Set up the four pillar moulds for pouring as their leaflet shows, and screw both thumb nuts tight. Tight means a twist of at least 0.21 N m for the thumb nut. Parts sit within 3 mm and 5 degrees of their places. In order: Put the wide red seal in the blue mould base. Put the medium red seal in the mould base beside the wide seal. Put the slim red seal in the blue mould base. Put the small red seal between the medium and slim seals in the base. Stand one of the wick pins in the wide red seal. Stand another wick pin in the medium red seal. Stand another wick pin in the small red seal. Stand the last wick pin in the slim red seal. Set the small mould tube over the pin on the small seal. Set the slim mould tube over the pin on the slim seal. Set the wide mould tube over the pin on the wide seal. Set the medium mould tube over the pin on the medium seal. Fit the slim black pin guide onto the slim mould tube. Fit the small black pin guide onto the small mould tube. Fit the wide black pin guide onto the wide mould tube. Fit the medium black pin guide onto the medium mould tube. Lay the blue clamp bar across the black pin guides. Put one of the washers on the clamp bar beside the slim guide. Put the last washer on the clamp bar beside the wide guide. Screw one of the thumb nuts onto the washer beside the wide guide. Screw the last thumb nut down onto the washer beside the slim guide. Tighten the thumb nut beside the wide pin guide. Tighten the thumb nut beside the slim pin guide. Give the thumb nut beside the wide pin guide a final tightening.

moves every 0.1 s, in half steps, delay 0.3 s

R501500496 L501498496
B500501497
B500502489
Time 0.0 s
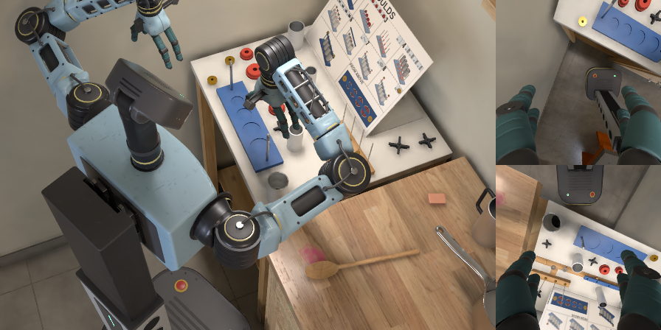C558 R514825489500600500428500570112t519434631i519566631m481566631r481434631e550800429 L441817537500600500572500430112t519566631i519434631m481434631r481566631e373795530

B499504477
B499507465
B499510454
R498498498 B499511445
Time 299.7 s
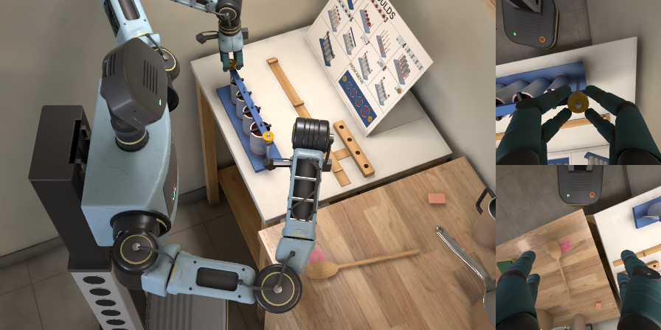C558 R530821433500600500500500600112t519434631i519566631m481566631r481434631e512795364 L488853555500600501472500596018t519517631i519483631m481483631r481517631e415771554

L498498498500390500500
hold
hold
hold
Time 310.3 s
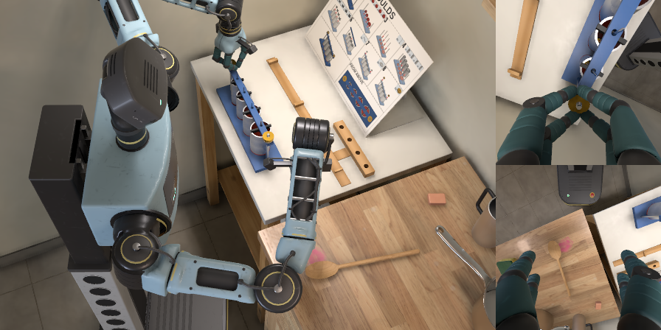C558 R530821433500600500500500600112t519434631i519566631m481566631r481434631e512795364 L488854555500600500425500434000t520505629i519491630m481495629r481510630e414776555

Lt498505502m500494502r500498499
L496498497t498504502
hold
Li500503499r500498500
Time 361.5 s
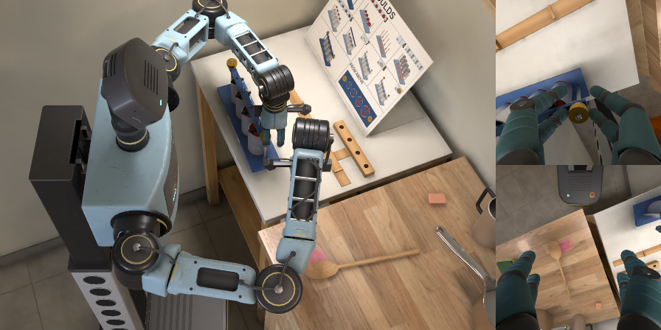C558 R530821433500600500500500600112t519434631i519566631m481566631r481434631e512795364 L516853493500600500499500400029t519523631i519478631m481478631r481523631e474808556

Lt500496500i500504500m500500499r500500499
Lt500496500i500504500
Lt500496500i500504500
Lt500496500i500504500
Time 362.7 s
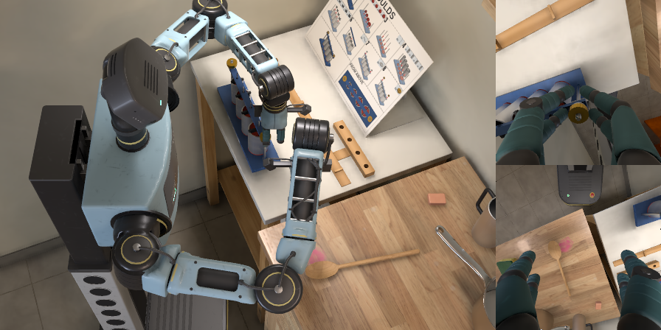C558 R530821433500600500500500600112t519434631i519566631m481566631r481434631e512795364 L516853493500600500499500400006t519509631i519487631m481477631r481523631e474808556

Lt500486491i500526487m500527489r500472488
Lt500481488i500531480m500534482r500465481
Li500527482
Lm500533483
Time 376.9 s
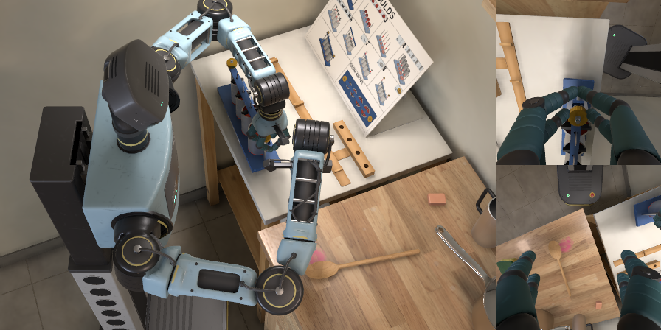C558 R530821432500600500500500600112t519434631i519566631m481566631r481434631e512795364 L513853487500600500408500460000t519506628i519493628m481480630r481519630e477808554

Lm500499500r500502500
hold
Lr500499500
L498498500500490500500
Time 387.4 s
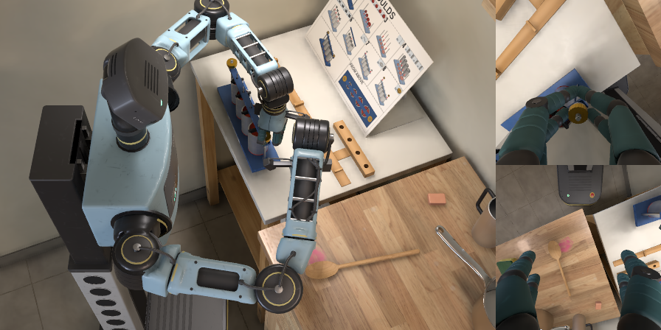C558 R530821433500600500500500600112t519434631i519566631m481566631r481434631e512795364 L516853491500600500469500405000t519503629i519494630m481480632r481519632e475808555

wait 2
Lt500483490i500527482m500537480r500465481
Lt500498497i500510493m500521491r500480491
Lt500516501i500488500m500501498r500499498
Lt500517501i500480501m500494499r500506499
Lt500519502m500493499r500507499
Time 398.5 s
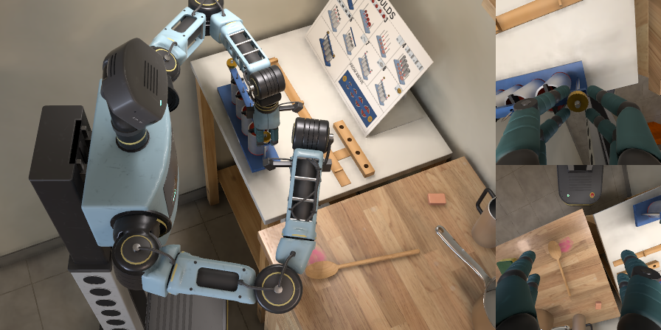C558 R530821433500600500500500600112t519434631i519566631m481566631r481434631e512795364 L511852492500600500510500401022t519519632i519481631m481481632r481518631e472807557

L449464636500478500500
L440498659502472502500e297378521
L436518670502470502500e300384491
L435526672502468500500e317400466
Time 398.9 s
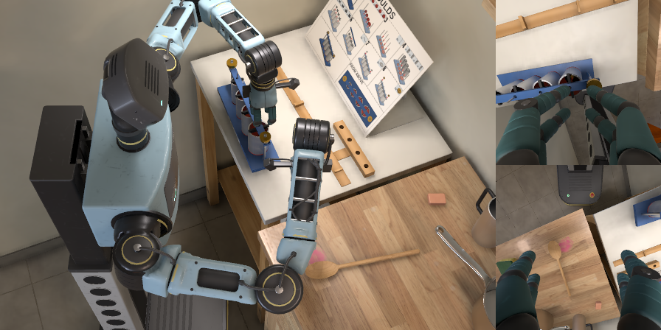C558 R530821432500600500500500600112t519434631i519566631m481566631r481434631e512795364 L508840502501600499518499402022t519519632i519481631m481481632r481518631e464799561

L438530671502468500500e350422454
L439530663502468498500e384442451
L444528650502470500500
L454522621502476500500
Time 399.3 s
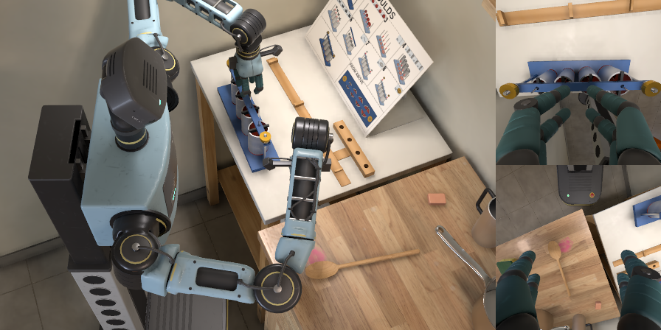C558 R530821433500600500500500600112t519434631i519566631m481566631r481434631e512795364 L499843529500600499533499405022t519519632i519481631m481481632r481518631e433781562

L465516589502484500500
L479508551502490500500
L489504524
hold
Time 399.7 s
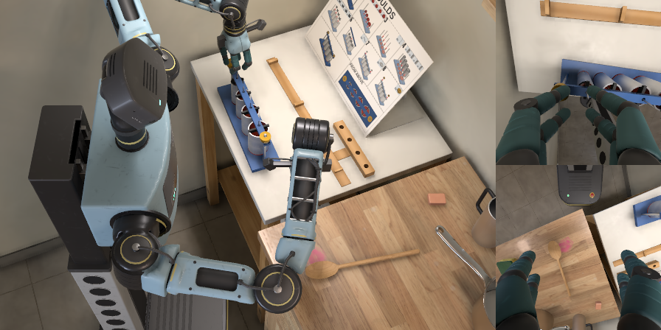C558 R530821433500600500500500600112t519434631i519566631m481566631r481434631e512795364 L491847551500600499546499411022t519519632i519481631m481481632r481518631e417773556

hold
hold
hold
L498504498
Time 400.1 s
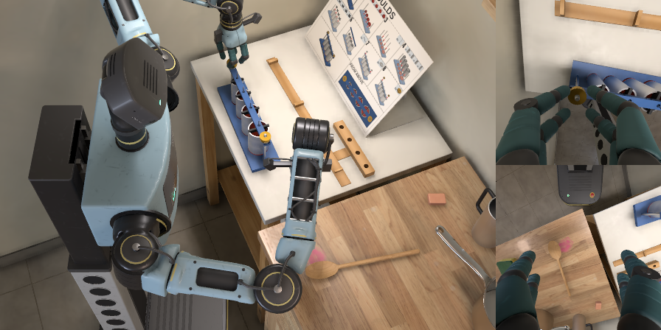C558 R530821433500600500500500600112t519434631i519566631m481566631r481434631e512795364 L489848556500600499549499413022t519519632i519481631m481481632r481518631e415772554

L496510497
L496516497
L496520497
L496522497
L496522499
L498516500
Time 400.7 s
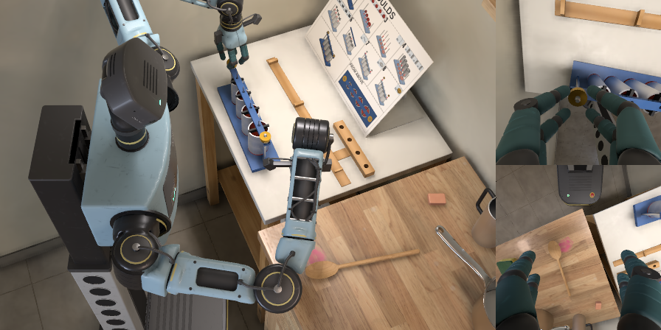C558 R530821433500600500500500600112t519434631i519566631m481566631r481434631e512795364 L489850556500600500549500413022t519519632i519481631m481481632r481518631e415772554

hold
hold
hold
hold
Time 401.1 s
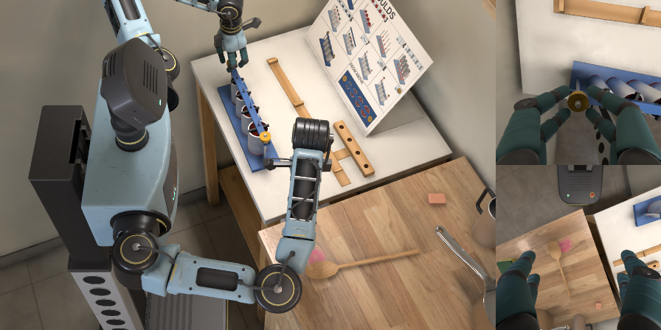C558 R530821433500600500500500600112t519434631i519566631m481566631r481434631e512795364 L489853556500600499549500413022t519519632i519481631m481481632r481518631e416772555

Lt500494500i500505500m500506500r500494500
L496498497502502498500
Lt500494500m500506500
L496498497500504500500t500494499i500505500m500506499r500494499
L498498498500506500500t500494500i500505500m500506500r500494500
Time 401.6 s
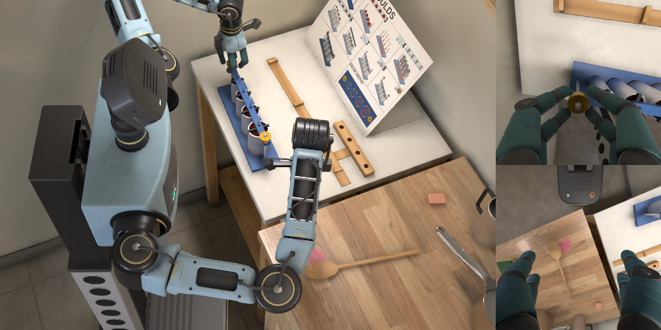C558 R530821433500600500500500600112t519434631i519566631m481566631r481434631e512795364 L489854556500600499549500413017t519517632i519483631m481483632r481516631e416772555

L498498498500514500500t500499500i500505500m500506500
L498498498500532500500i500499500m500501500r500495500
L498498498500552500500t500497499i500502499m500503499r500498499
L498498498500568500500t500488495i500515493m500515493r500486493e502508502
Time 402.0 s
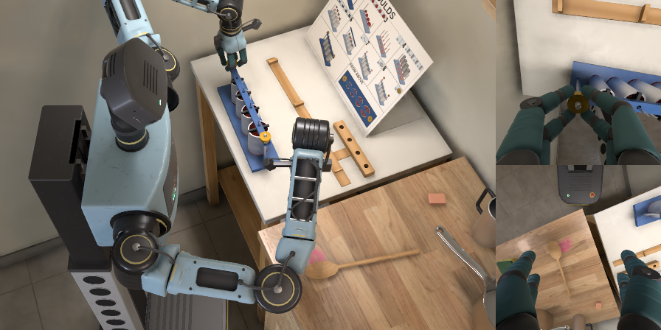C558 R530821433500600500500500600112t519434631i519566631m481566631r481434631e512795364 L489854556500600500547500412007t519511632i519487631m481489632r481510631e416772555

L498498498500576500500t500480490i500528485m500526485r500475485
L498498498500578500500m500525485r500475485
L498496498500576500500t499484491i500526485m500524485r500475485
L498496498500556500500t498485492i500527484m500525484r500474484
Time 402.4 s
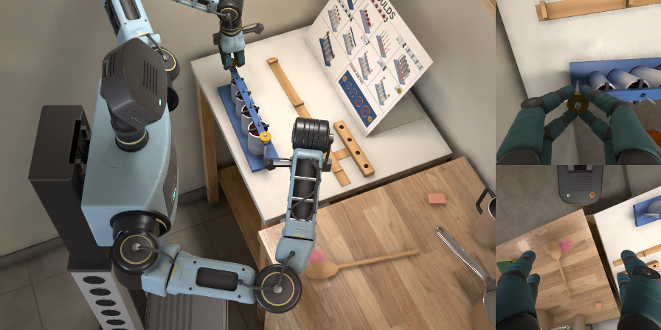C558 R530821433500600500500500600112t519434631i519566631m481566631r481434631e512795364 L489854556500600500522500402002t519508631i519489631m481493631r481507630e416772555

Lt498484491i500530481m500524483r500474482
Lt498483489i500532478m500526481r500470478
Li500531479r500469478
L499494496500502498500t498486491r500468477
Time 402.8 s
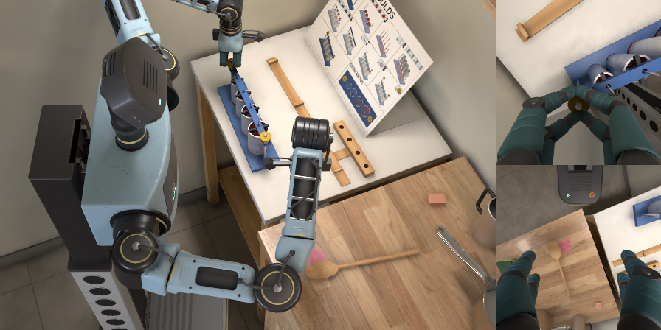C558 R530821433500600500500500600112t519434631i519566631m481566631r481434631e512795364 L489854556500600500486500401000t520500627i519493630m481499628r481505630e416773555

Li500532478
hold
L499496496500502500500
L499496496500510500500
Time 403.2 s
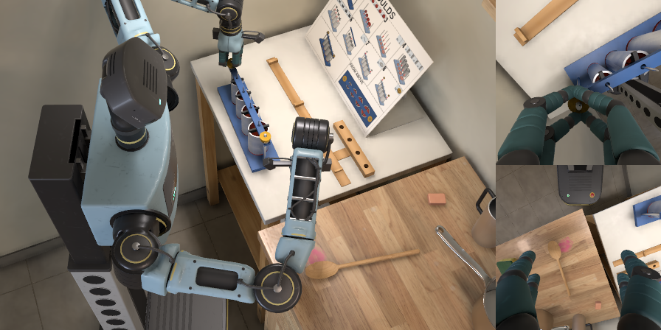C558 R530821433500600500500500600112t519434631i519566631m481566631r481434631e512796364 L489854556500600500482500402000t521498626i519491631m481500628r481506631e416773555

L499496496500520500500
L499496496500528500500
L499498494502530500500
L499498494502524500500
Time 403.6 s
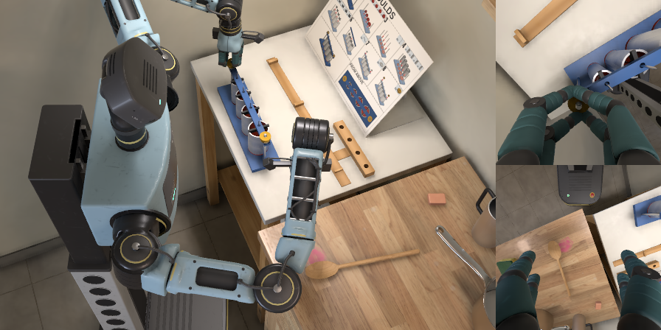C558 R530821433500600500500500600112t519434631i519566631m481566631r481434631e512796364 L489854556500600500479500402000t521498626i519490631m481501627r481507631e416773555

Lt498489493i500534477r500465475
hold
hold
hold
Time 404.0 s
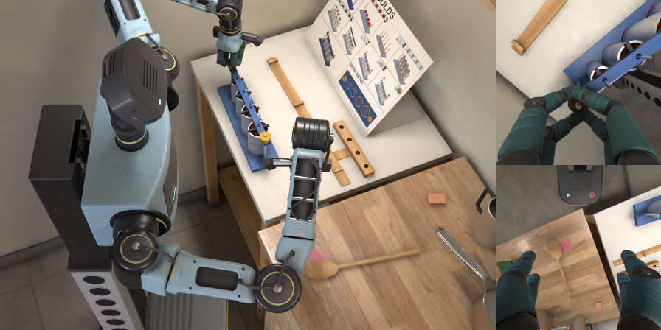C558 R530821433500600500500500600112t519434631i519566631m481566631r481434631e512796364 L489854556500600500465500406000t520496625i519491631m481502626r481509632e416773555

L499498494500512500500e499512504
L499498496500522500500
L499498496500530500500
L499498496500532500500t498489493m500522484
L499498494500524502500i500534476
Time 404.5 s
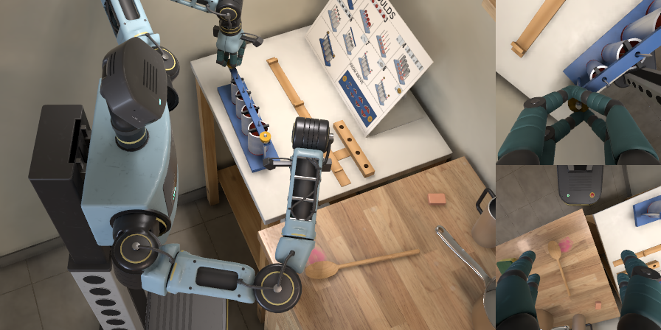C558 R530821433500600500500500600112t519434631i519566631m481566631r481434631e512796364 L489854556500600501463501407000t520496625i519491631m481502626r481510632e416773555

Lr500463474
L499498494498508500500
hold
hold
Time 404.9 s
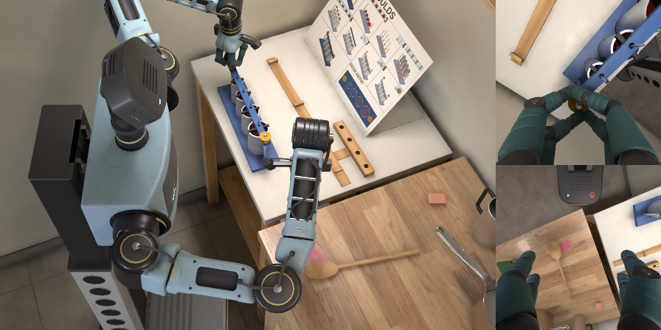C558 R530821433500600500500500600112t519434631i519566631m481566631r481434631e512795364 L489854556500600501449501414000t520496625i519491631m481503626r481510632e415774555

L499498494500500500500
hold
hold
L499498496500512500500
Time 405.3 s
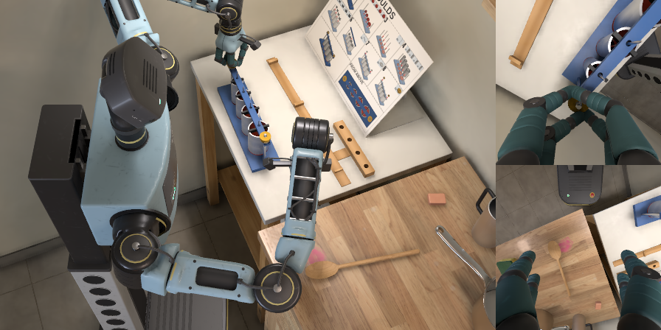C558 R530821433500600500500500600112t519434631i519566631m481566631r481434631e512795364 L489854556500600500446500416000t520496625i519490631m481503626r481510632e415774555

L499498494500522500500
L499498496500530500500
L499498496500532500500
L499498496500524500500
L499498494500516500500
hold
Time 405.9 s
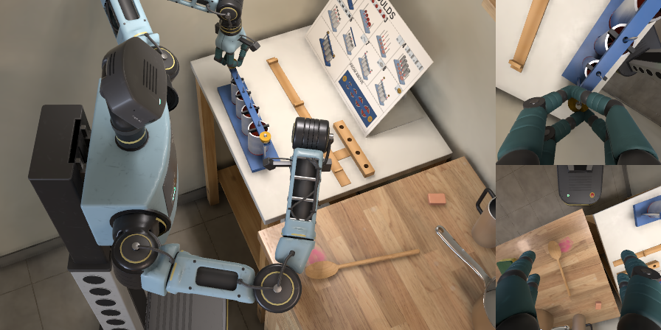C558 R530821433500600500500500600112t519434631i519566631m481566631r481434631e512795364 L489854556500600500439500420000t520496625i519489632m481503626r481510632e416774555

hold
hold
hold
L499500494500510500500
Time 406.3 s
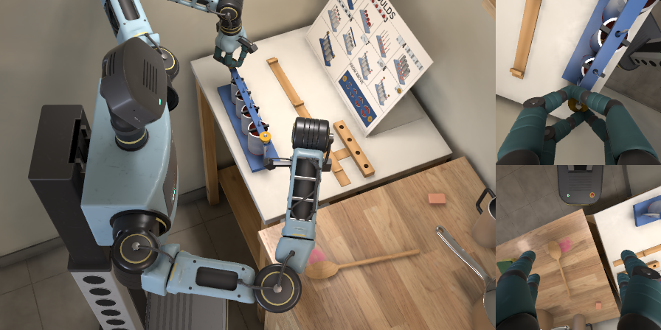C558 R530821433500600500500500600112t519434631i519566631m481566631r481434631e512795364 L489854556500600500431500427000t520496625i519490631m481503626r481510632e416774555

L499500494500522500500
L499500494500530500500
L499500496500532500500
L499500496500524500500
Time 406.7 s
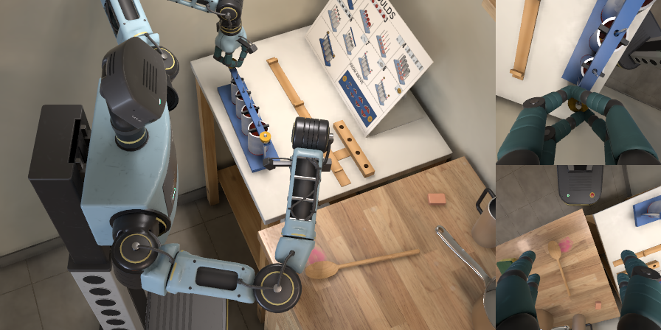C558 R530821433500600500500500600112t519434631i519566631m481566631r481434631e512795364 L489854556500600500430500429000t520495625i519490631m481503626r481510632e416774555

hold
hold
L499498496500504500500
hold
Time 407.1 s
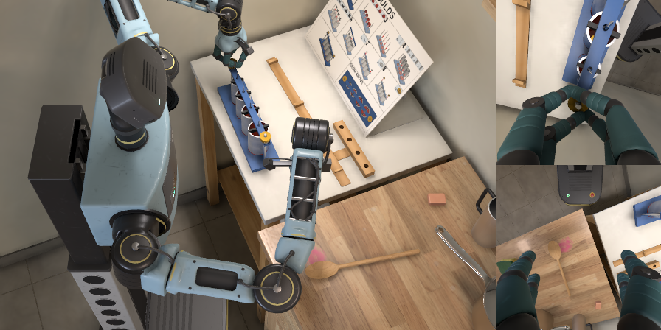C558 R530821433500600500500500600112t519434631i519566631m481566631r481434631e512795364 L489854556500600500420500440000t520495625i519489632m481504626r481511632e416774555

hold
hold
L499500494500512500500
L499500494500522500500
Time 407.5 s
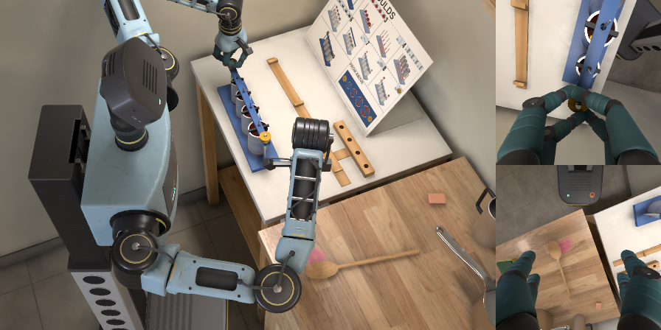C558 R530821433500600500500500600112t519434631i519566631m481566631r481434631e512795364 L489854556500600500419500442000t520495625i519489632m481504626r481511632e415774555

L499500494500530500500i500537475
L497500493500532502500
L497500493500526502500
hold
hold
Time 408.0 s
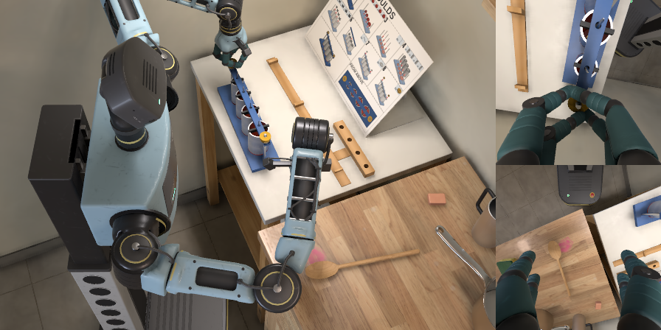C558 R530821433500600500500500600112t519434631i519566631m481566631r481434631e512795364 L489853556501600500414501449000t520495625i519488632m481504626r481511632e415774555

hold
hold
L499502496500500500500
L499502496500502500500
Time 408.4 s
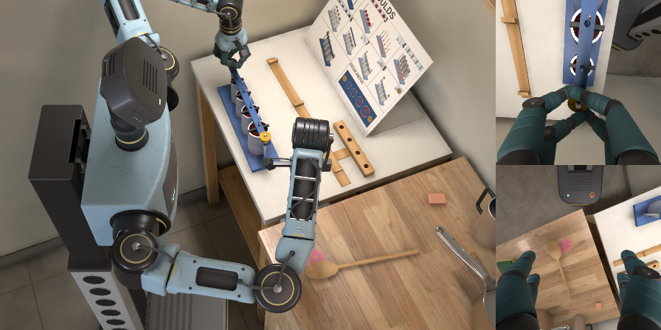C558 R530821433500600500500500600112t519434631i519566631m481566631r481434631e512795364 L488853556500600500409500458000t520495624i519488632m481504626r481511632e416774555

L499502496500512500500
L499502496500522500500
L499502496500532500500e500508502
L499502496502536500500
L499502496502528500500
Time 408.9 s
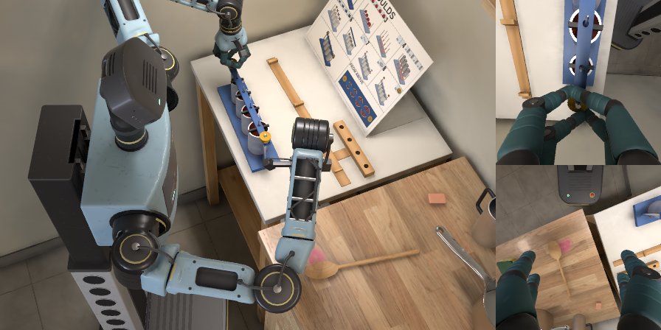C558 R530821433500600500500500600112t519434631i519566631m481566631r481434631e512795364 L488853556500600500408500461000t520495624i519488632m481504626r481511632e416774555

Lt498491495
hold
hold
hold
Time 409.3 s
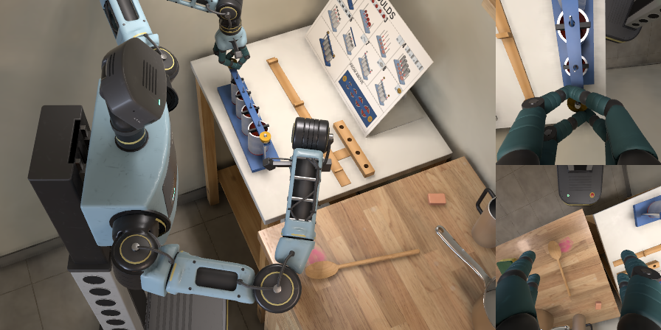C558 R530821433500600500500500600112t519434631i519566631m481566631r481434631e512795364 L488853556500600500403500476000t520494624i519487632m481506625r481512633e415775555

Lt499491495
Lt499498499i500529483m500510492r500470482
Lt499512504i500511494m500492502r500489493
Lt499519506i500497499m500479506r500504498
Lt498521506i500495499m500478506r500505498
Lt498526508m500474508
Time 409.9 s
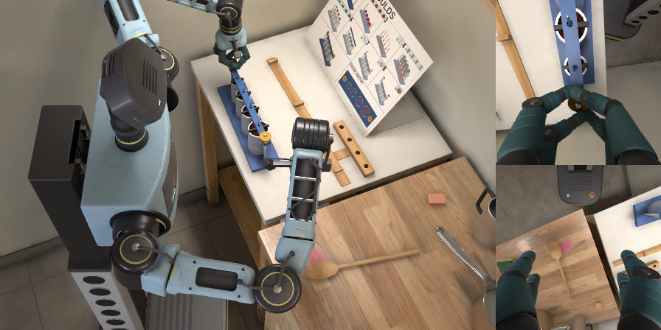C558 R530821433500600500500500600112t519434631i519566631m481566631r481434631e512795364 L488853556500600501402500478000t520495625i519488632m481505625r481512633e415775555

Lt498528508m500471508r500502500
L497508495t498527507m500472507
Lt499507502i500499500m500473506
L501500496500498500500t500495499m500493501
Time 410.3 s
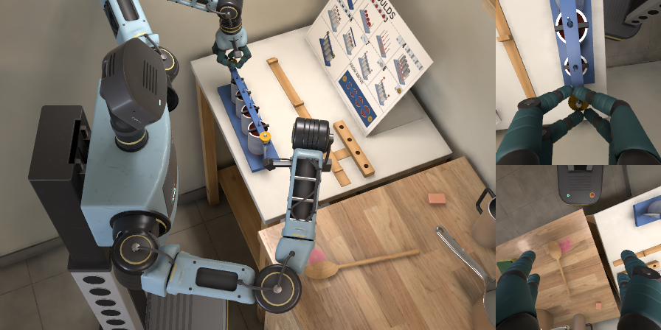C558 R530821432500600500500500600112t519434631i519566631m481566631r481434631e512795364 L489852556500600501402501478004t520504626i519484631m481498626r481516631e415775555

L496496497500490500500t500490499m500506500
L496496497500458500500m500511499
L496498499500420500500
L498500500500390500500
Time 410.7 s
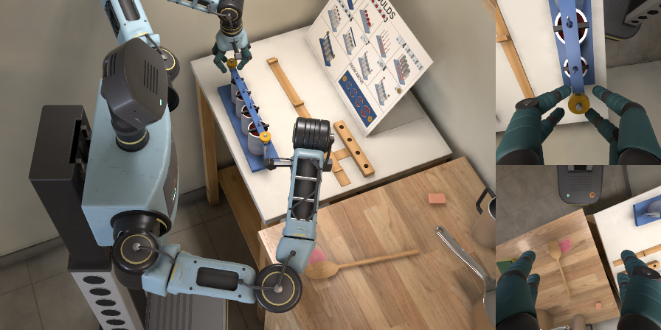C558 R530821433500600500500500600112t519434631i519566631m481566631r481434631e512795364 L489854556500600500402500478026t518525632i519483631m481471632r481517631e415775555

L498500500500376500500e502498500
L498500498500372498500
L496498497500370498500
L496498497500370498500
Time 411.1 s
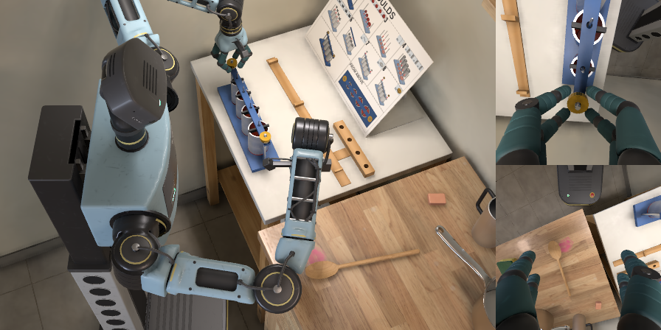C558 R530821433500600500500500600112t519434631i519566631m481566631r481434631e512795364 L489854556500600500414500448019t518518631i519482631m481481632r481517631e416774555

L496498497500370500500e504496501
L498498498500370500500
L498498498500368500500
L498498498500368498500e502498500
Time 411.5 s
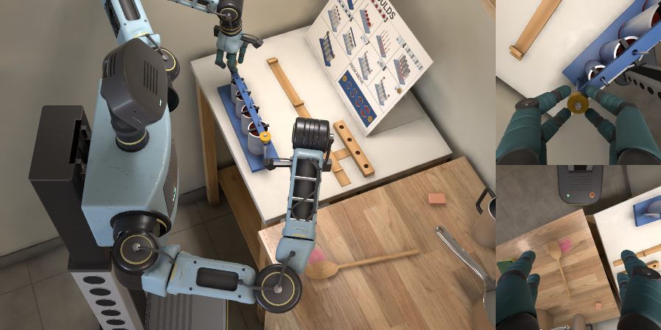C558 R530821433500600500500500600112t519434631i519566631m481566631r481434631e512796364 L489854556500600500467500406019t518518631i519482631m481482631r481517631e416773555

L498498498500372498500
L498500498500392498500
L498502498500418500500
L498502498500450500500
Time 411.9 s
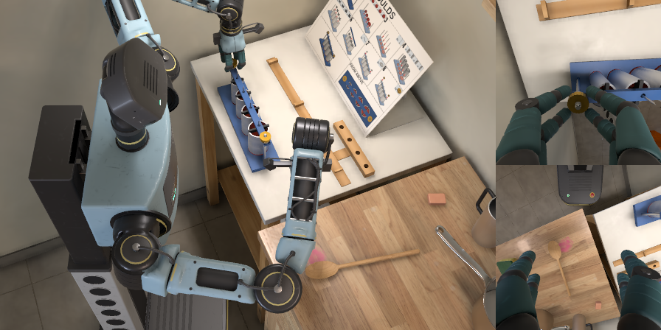C558 R530821433500600500500500600112t519434631i519566631m481566631r481434631e512795364 L489854556500600500536500407019t518518631i519482631m481482631r481517631e416772555

L498500498
hold
hold
hold
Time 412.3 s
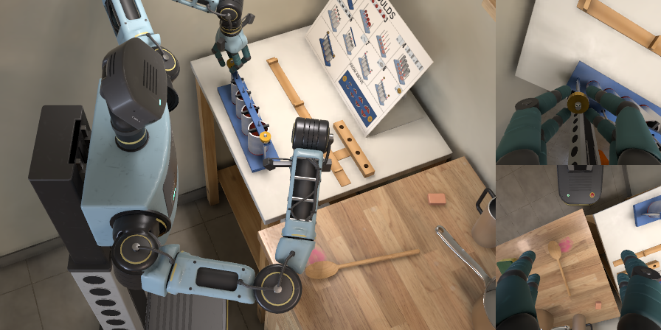C558 R530821433500600500500500600112t519434631i519566631m481566631r481434631e512795364 L489854556500600500577500436019t518518631i519482631m481482631r481517631e417772555

hold
L496500499t500494500i500505500m500506500r500495500
hold
L496500497500502500500t500494500i500505500m500506500r500495500
L496500497500504500500t501494500i500505500m500506500r500495500
